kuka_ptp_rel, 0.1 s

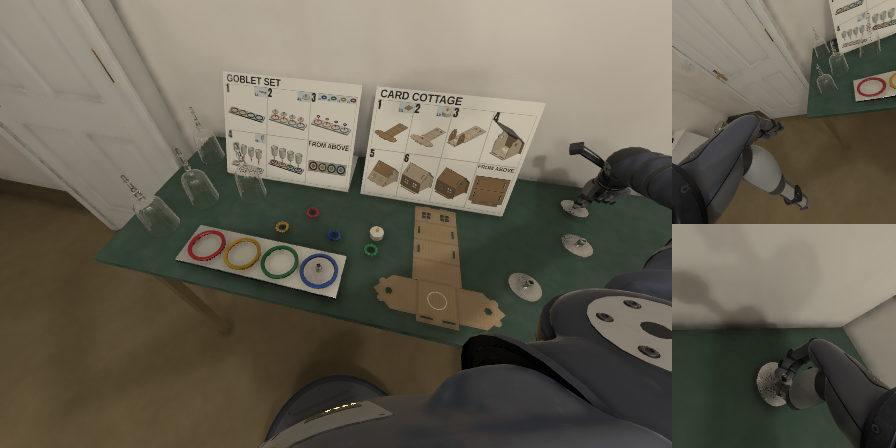R joints 61 84 -90 43 78 -41 54, 348 -869 27, 0 0 -100, 19 -98 0, 5, tips 15 39 122, 24 58 125, 5 59 124, -10 40 61, -21 40 56. L joints 1 72 47 117 81 -105 13, 379 478 314, 0 0 -100, -100 0 0, 96, tips 15 12 123, 21 -106 124, 4 -106 125, -13 -107 122, -28 -104 102. Torso joints 635. Base. Head -20 51. Camera 121 -26 560, 59 -21 -78, -34 -94 0

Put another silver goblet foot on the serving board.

R: PTP_REL {A1 1.05, A2 1.47, A3 0.68, A4 2.84, A5 -2.23, A6 -1.60, A7 1.49}
R: GRIP(0.0)
R: SET_thumb({thumb_x -0.1, thumb_y -2.1, thumb_z 1.4})
R: SET_ring({ring_x 0.0, ring_y 0.0, ring_z -1.5})
